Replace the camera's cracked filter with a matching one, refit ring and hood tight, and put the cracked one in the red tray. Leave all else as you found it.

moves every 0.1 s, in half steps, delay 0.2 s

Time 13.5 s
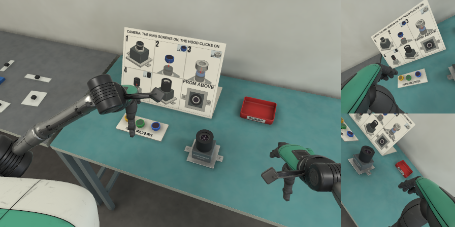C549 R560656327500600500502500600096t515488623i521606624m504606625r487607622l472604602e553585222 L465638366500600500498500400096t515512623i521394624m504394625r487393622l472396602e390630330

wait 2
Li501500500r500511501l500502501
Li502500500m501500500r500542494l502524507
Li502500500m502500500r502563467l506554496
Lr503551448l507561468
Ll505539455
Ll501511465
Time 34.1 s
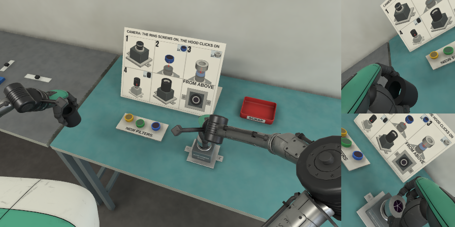C549 R516683375500600500502500600027t515518624i515576625m506545563r490541557l478542551e553587290 L401665393500600500481500402049t516486624i524421625m506423626r490457556l478458551e336621309

Rr500502499
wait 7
Rt500507499i500492499
Rt500501500i500499500
Rt500499500i500501500
Rt500499500i500502500
Rt500498500i500502500
Rt500497500i500502500
Rt500496500i500504500m500499504r500498503l500499501
Ri500503500m500499506r500497504l501498505
Rm500500506r500500505l500499504
Rt500499500m500500506r500499503l500499503
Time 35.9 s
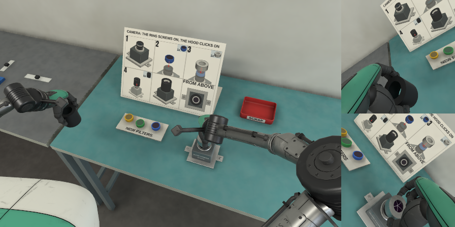C549 R516683375500600500502500600034t515513624i515581626m506544565r490542557l478541552e553587290 L401665393500600500481500402049t516486624i524421625m506423626r490457556l478458551e336621309

Rm500500505r500500502l500500502
Rm500499504r500500502
Rr500500502l501500502
Rm500500501r500500502
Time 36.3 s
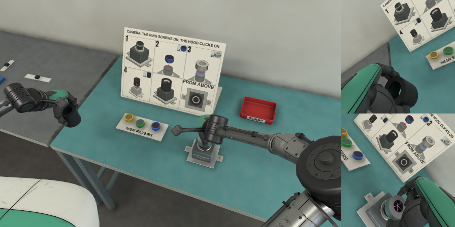C549 R516683375500600500502500600035t515512624i515582626m506544572r490541562l478540556e553587290 L401665393500600500481500402049t516486624i524421625m506423626r490457556l478458551e336621309

Rr500500502l500500502
Rr500500502
hold
Rr500499501l501500501
Lt503459487i497524495
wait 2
R500500500500514500500
R500500500500538500500
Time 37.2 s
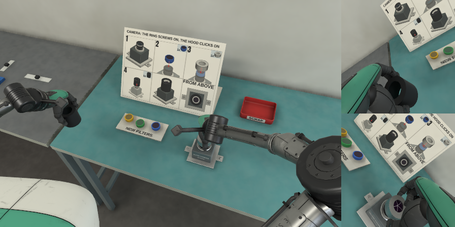C549 R516683375500600500502500600035t515512624i515582626m506543574r490540566l479540559e553587290 L401665393500600500481500402049t515486624i524421625m506423626r490457556l478458551e336621309

R500500500500556500500
R498498500500564500500
R498498500500566500500
R498498500500566500500
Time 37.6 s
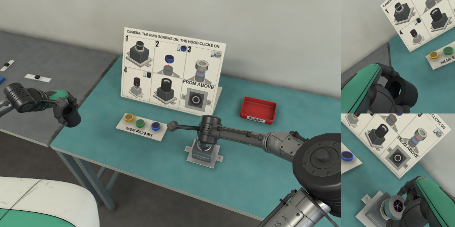C549 R517683375500600500529500596035t515512624i515582626m506543574r490540566l479540559e550587294 L401665393500600500481500402049t515486624i524421625m506423626r490457556l478458551e336621309

R500500498500566498500
R500500498500566498500
R500500500500568500500
R498500500500556500500
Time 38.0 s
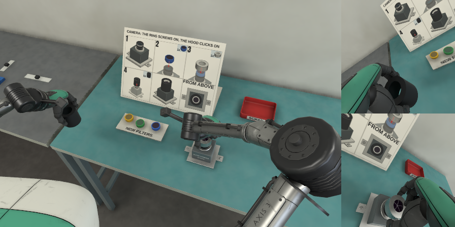C549 R516683375500600500569500573035t515512624i515582626m506543574r490540566l479540559e543586302 L401665393500600500481500402049t515486624i524421625m506423626r490457556l478458551e336621309

R498500500500530500500
hold
hold
hold
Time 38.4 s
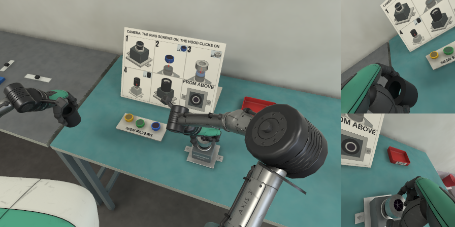C549 R516683375500600501588500548035t515512624i515582626m506543574r490540566l479540559e538587307 L401665394500600500481500402049t515486624i524421625m506423626r490457556l478458551e336621309

hold
R502498500
hold
hold
hold
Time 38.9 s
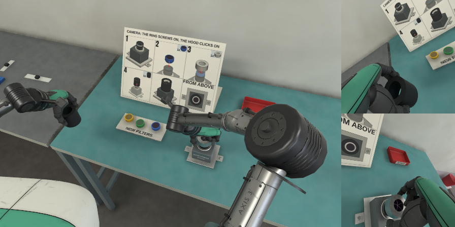C549 R516683375500600500588500548035t515512624i515582626m506543574r490540566l479540559e538587306 L401665393500600500481500402049t515486624i524421625m506423626r490457556l478458551e336621309

Rt500505500i500495500
hold
Rt500505500i500495500
Rt500504500i500499500
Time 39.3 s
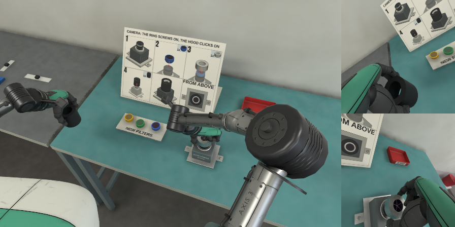C549 R516683375500600501588500548031t515515624i515578626m506543574r490540566l479540559e538587306 L401665393500600500481500402049t515486624i524421625m506423626r490457556l478458551e336621309

Rt500504500 Lt502459487i497524495m500520494
Rt500501500i501497500
Rt500506499i501491499m500500499r500500499l500500499
Rt500511498i501486498m500500497r500500497l500500497
Rt500513498i501484497
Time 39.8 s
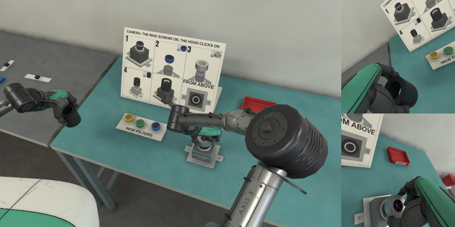C549 R516683375500600501588500548028t515518624i515578626m506544574r490540566l479540559e538587306 L401665393500600500481500402049t514486624i524421625m506423626r490457556l478458551e336621309

Rt501514497i502484497m500500497r500500497
Ri502484497m500500497r500500497l500500498
Rm500500497l500500498
Rm500500497r500500497l501501498
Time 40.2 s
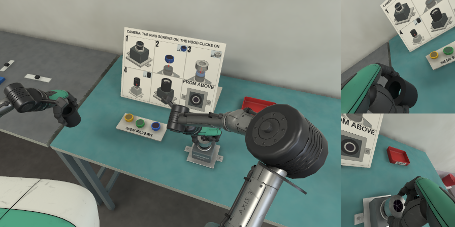C549 R517683375500600500588500548026t515519624i515576625m506544570r490540562l479540556e538587306 L401665393500600500481500402049t514486624i524421625m506423626r490457556l478458551e336621309

Rm500500497r500501497l501501498
hold
Rm500500497r500501498l500500498
hold
hold
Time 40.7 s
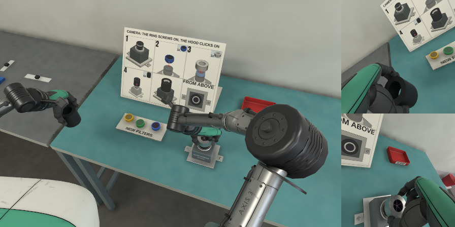C549 R517683375500600501588500548026t515519624i515576625m506544565r490541558l479541553e538587306 L401665393500600500481500402049t514486624i524421625m506423626r490457556l478458551e336621309

Rm500501498r499501499l500501499
hold
hold
Rr500501499l500501499 Lt505458487
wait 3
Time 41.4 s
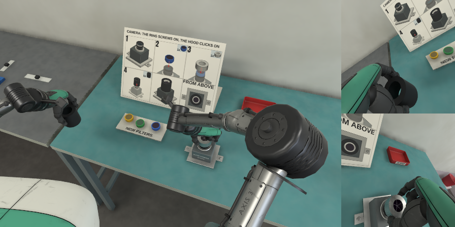C549 R517683375500600501588500548027t515519624i515576625m506545563r490542556l478542551e538587306 L401665393500600500481500402049t515486624i524421626m506423626r490457556l478458551e336621309

hold
R498500498500494500500
R498500500500482500500
R500498500500472500500
R500498500500468500500
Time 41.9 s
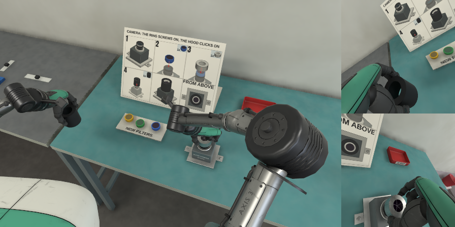C549 R517683375500600501587500549026t516519624i515576625m506545563r490542556l478542551e538587306 L401665393500600500481500402049t515486624i524421626m506423626r490457556l478458551e336621309

R500498500500466500500t498514498r500501500
R498498500500464500500t495514498
R500500500500510500500
Rt492514497
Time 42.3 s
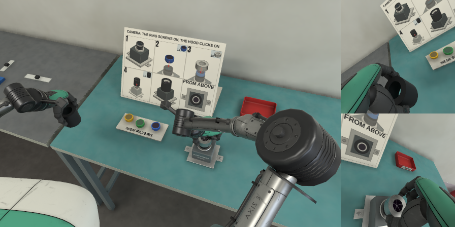C549 R517683375500600500574500568027t520519624i514576625m506545563r490543556l478542551e543586302 L401665393500600500481500402049t515486624i524421626m506423626r490457556l478458551e336621309

R498500500
hold
hold
R502500498500500500500t499508499i502491499
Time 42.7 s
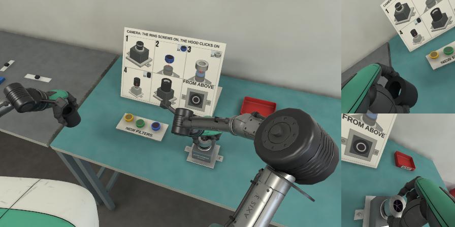C549 R517683375500600500579500562027t516519624i514576625m506545563r490543556l478542551e541587304 L401665394500600500481500402049t515486624i524421626m506423626r490457556l478458551e336621309

Rt500501500i500499500
Rt500499500i500501500
Rt499499500i499502500
Rt499498500i500502500
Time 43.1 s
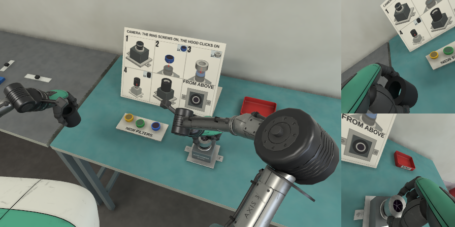C549 R517683375500600500579500561028t516518624i515576625m506545563r490543556l478542551e541587304 L401665393500600500481500402049t515486624i524421626m506423626r490457556l478458551e336621309

R500498500t499498500i500502500
Rt499495500i500504500m500499504r500499502l500499501
Ri500503500m500498507r500500504l501498505
Rm500498507r500499504l500498503
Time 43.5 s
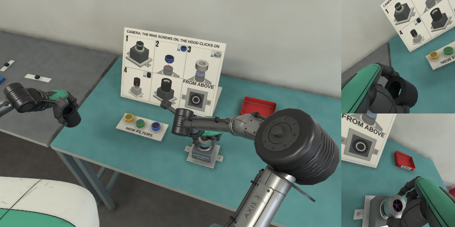C549 R517683375500600500579500561032t516515624i514579625m506545563r490543556l478542551e541587304 L401665393500600500481500402049t515486624i524421626m506423626r490457556l478458551e336621309

Rt500499500i501500500m500500506r500498506l501498505
Rm500501505r500498505l500499504
Rr500499504
Rr500500502
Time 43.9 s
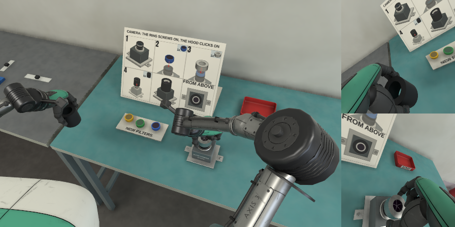C549 R517683375500600500579500562036t515511624i515582625m506543571r490541562l479539556e541587304 L401665393500600500481500402049t515486624i524421626m506423626r490457556l478458551e336621309

Rm500500501r500500502l500500502
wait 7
R500500500500502500500
R500500500500504500500
R498500500500504500500
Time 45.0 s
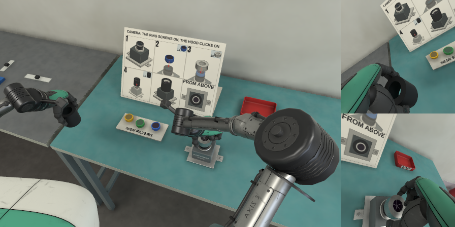C549 R517683375500600500579500561036t515511624i515581625m506543574r490540566l478539560e541587304 L401665393500600500481500402049t515486624i524421626m506423626r490457556l478458551e336621309

hold
hold
hold
R500498498
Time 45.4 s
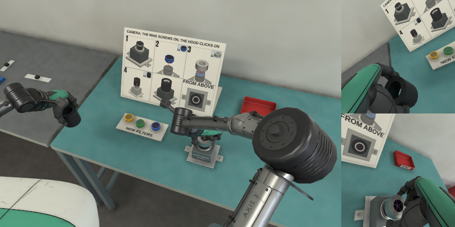C549 R516683375500600500580500560036t515511624i515581625m506543574r490540566l478539560e541587304 L401665393500600500481500402049t515486624i524421626m506423626r490457556l478458551e336621309

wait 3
Rt500505500i500495500
R500500500
Rt500505500i500495500
Rt500504500i499500500
Rt500504500i500501500
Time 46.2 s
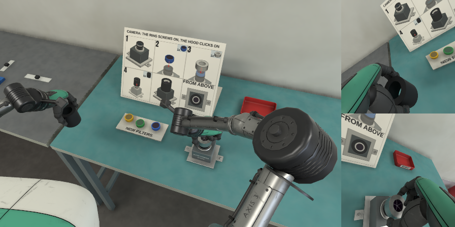C549 R517683375500600500580500560030t515516624i515578626m506543574r490540566l478539560e541587304 L401665393500600500481500402049t515486624i524421626m506423626r490457556l478458551e336621309

hold
Rt500508499i501489499m500500499r500500499l501500499
Rt501520496i502477496m500500497r500500497l501500497
Rt502530491i504467491
Rm500500497r500500497l501500497
Rt502532491i504467490m500500497r500500497l500500498
Ri504467490m500500497r500500497l500500498
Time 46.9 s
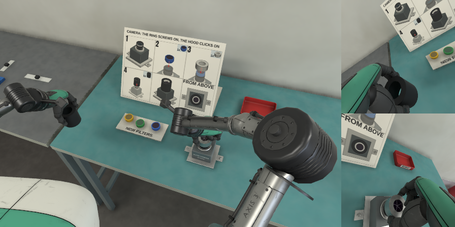C549 R516683375500600500580500560025t516520624i515576626m506543571r490540563l479539557e541587304 L401665393500600500481500402049t515486624i524421626m506423626r490457556l478458551e336621309

Rm500500497r500500497l500500498
hold
Rm500500497r500501497l500501498
hold
Rm500500497r500501498l500501498
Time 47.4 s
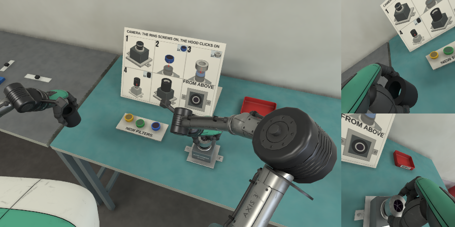C549 R516683375500600500580500560025t515520624i514576625m506544567r490540559l479540554e541587304 L401665393500600500481500402049t515486624i524421626m506423626r490457556l478458551e336621309

hold
Rm500501498r499501498l500501499
hold
hold
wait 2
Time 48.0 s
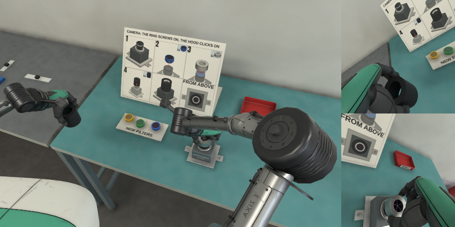C549 R516683375500600500580500560025t515520624i514576625m506545563r490542556l478541551e541587304 L401665393500600500481500402049t515486624i524421626m506423626r490457556l478458551e336621309

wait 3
R500500498500496500500
R500500500500488500500
R500498500500480500500
R500498500500476500500
R498500500500476500500
R498498500502476500500
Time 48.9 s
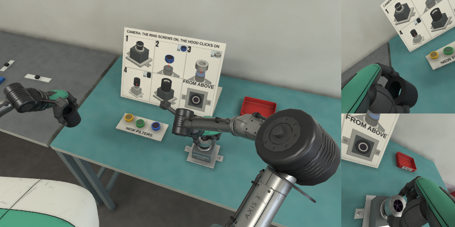C549 R517683375500600500574500567025t518520625i514576625m506545563r490542556l478541551e543587302 L401665393500600500481500402049t515486624i524421626m506423626r490457556l478458551e336621309

R498498500502476500500t497531490r500501499l500501499
R498498502500474500500
R500498502500474500500t496531490
R500498500500474500500
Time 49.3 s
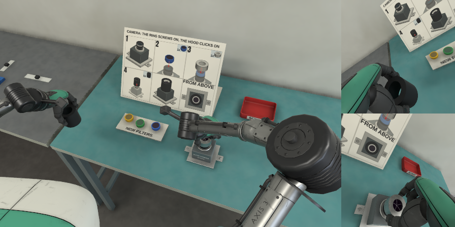C549 R517683375500600500563500577025t519520625i514576625m506545563r490542556l478542551e546587299 L401665393500600500481500402049t515486624i524421626m506423626r490457556l478458551e336621309

R500498500502476500500
R500498500500476500500
R502498500500476500500
R502498500500476500500
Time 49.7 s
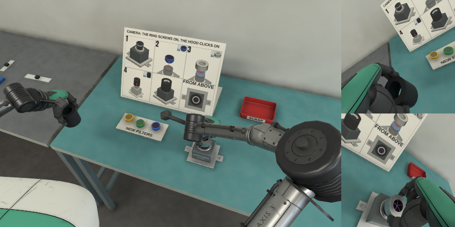C549 R516683375500600500549500587025t516519624i514576625m506545563r490543555l478542550e549587296 L401665393500600500481500402049t515486624i524421626m506423626r490457556l478458551e336621309

R502498500500476500500
R500498500500476500500
R500498500500478502500
R500498500500478502500
